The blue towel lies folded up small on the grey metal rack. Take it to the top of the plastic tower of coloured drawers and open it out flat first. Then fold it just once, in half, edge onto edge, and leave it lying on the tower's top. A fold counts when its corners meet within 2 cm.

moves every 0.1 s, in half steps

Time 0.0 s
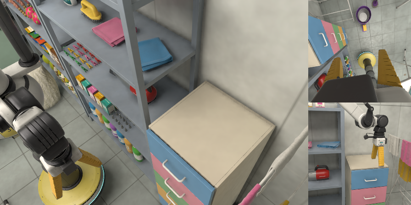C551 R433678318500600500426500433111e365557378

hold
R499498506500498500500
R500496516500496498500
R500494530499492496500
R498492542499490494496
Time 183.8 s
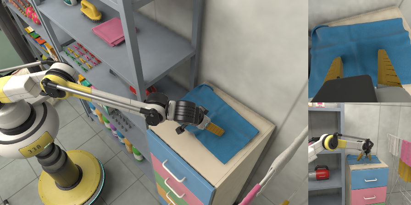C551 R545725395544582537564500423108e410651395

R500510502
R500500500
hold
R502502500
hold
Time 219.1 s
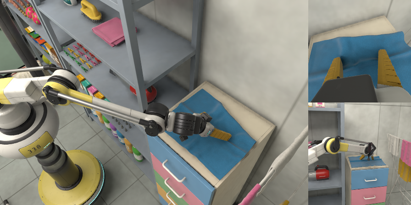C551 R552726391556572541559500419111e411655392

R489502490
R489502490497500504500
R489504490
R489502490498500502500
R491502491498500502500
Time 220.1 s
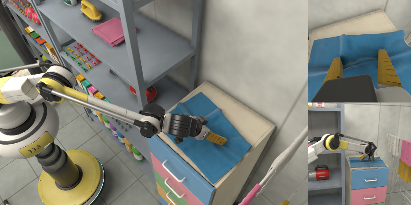C551 R546726386554575538558500419111e409650391

R491502493
R489502490498500502500
R489504490497500504500
R489504490
R489502490497500504500
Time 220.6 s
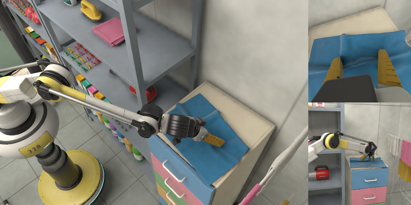C551 R544726384552577537558500419111e408647390

R489502488
R491504491497500504500
R491502491
R491502491
R489504490498500502500
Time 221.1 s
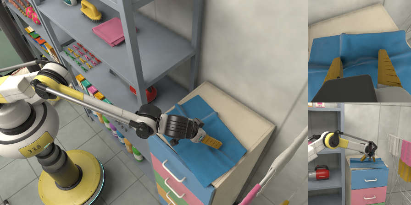C551 R541726382550579536558500419111e407645390

R489502490497500504500
R489502490
R489504488497500504500
R489504490
R491502491
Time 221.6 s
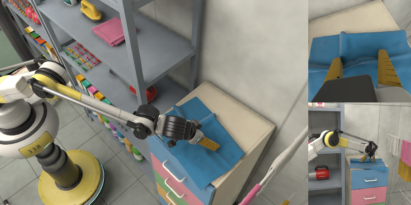C551 R538726380548580534558500418111e406643389

R491502491498500502500
R491504491497500504500
R489502492
R489502490497500504500
R489502490
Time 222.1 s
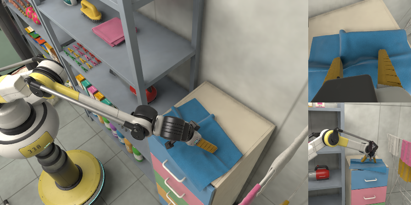C551 R536726378547582533558500418111e405641389

R491504491
R491504493498500502500
R493502493497500504500
R495502495
R495504493
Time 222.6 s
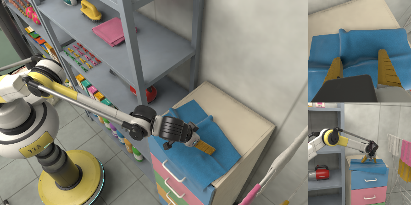C551 R533726376545583532558500418111e404640388

hold
R497502495
R498502498500502502500
hold
hold
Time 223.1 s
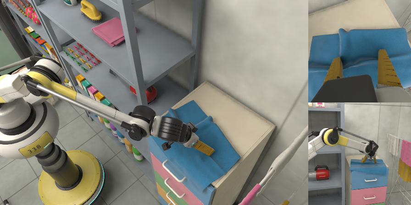C551 R533726375545584532557500418111e404640388

hold
R498502498
R497504495
R495502493498500502500
R493502493497500504500
R489504490497502504500
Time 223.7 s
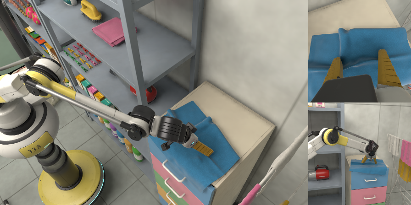C551 R531726374544584531557500418111e403639388

R487504488497502504500
R485502488497502504500
R485502488497502506500
R485504488
R487502488497500504500
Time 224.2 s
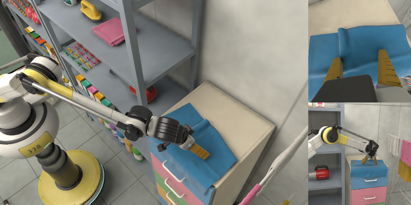C551 R527726371542587528556500417111e402637388

R485502488495502505500
R485504490
R487502490497502504500
R487502488497500506500
R487504490497500506500
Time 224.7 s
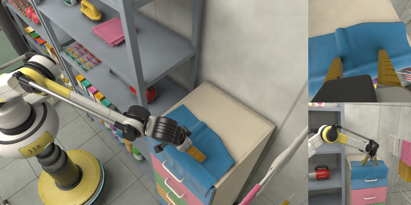C551 R524726368538589525555500416111e401635387

R485502490497502504500
R485502488497502504500
R487504488497502506500
R489502490
R489502492497500504500
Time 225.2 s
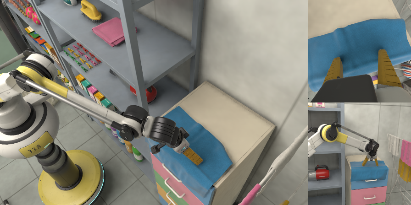C551 R520726366536591523553500415111e400633387

R491504493
R495502495498500502500
R496502497
hold
hold
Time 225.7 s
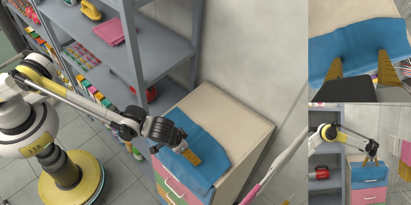C551 R519726365535591522553500415111e399632387

hold
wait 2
R502502500
R504502499
R508504499500502498500
R512504500503502496500
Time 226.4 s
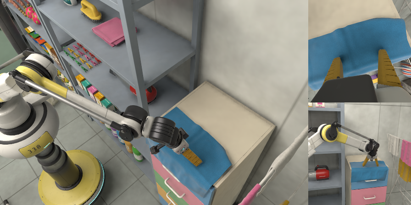C551 R520727365535591522553500415111e399633387

R516502498
R521504497503500496500
R523504497503502494500
R525502495505502493500
R529504496505502491500
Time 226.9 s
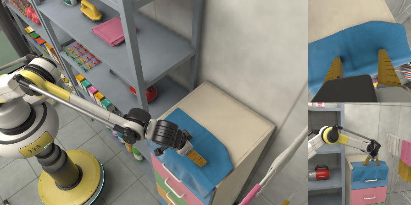C551 R525726364539589524552500415111e401636386

R529504494505502491500
R527504494505502493500
R529504492505502493500
R532504490505502493500
R532504488505502491500
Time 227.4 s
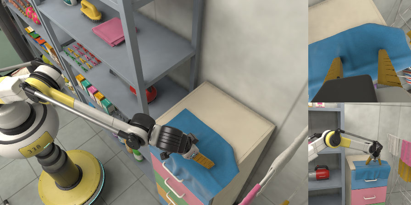C551 R532726362545585527551500414111e403642384

R530504486505502491500
R530504484505502493500
R532504484505502493500
R530504484505502491500
R528504488505502491500
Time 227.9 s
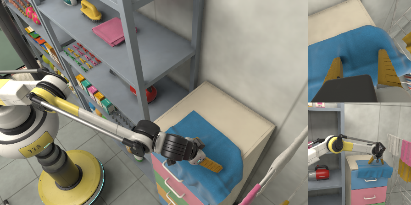C551 R539726358551581529549500413111e406651381

R525504491505502491500
R524504499505502491500
R520504505505502493500
R519504511505502493500
R520504517503502492500
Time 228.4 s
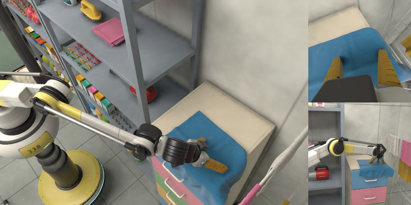C551 R544726358558575531548500412111e407655380

R522504519503502492500
R522504519505502495500
R518504515505500495500
R516504514503500494500
R514504514
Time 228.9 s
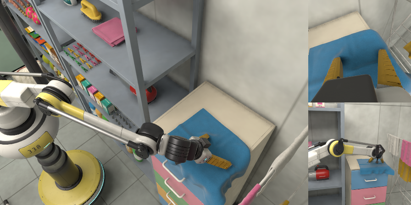C551 R549726362562572533547500412111e408657381

R513504512502502498500
R509504507
R505504505500500498500
R504504503
hold
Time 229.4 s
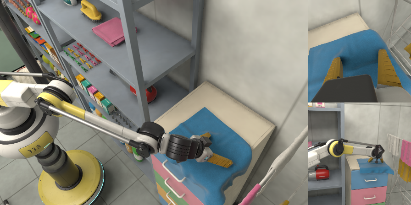C551 R550726363562571533546500411111e408658382

hold
hold
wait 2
R502504502
R501504506
R501504508500498500500
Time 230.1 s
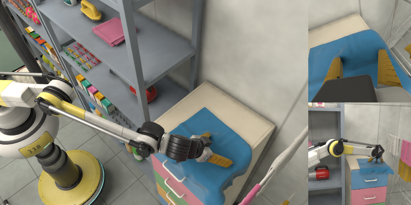C551 R550726364562571533546500411111e408657382

R498504512
R496504514500498500500
R496504518500498500500
R497504522500496500500
R497504524500496500500
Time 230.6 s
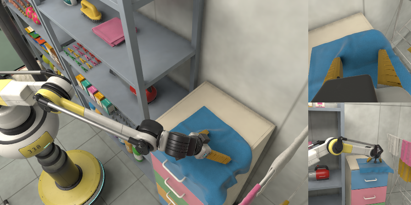C551 R549726367562571534548500413111e408655383

R495504525500496500500
R495504525500496500500
R497504526500494500500
R498502526
R498504526500496500500
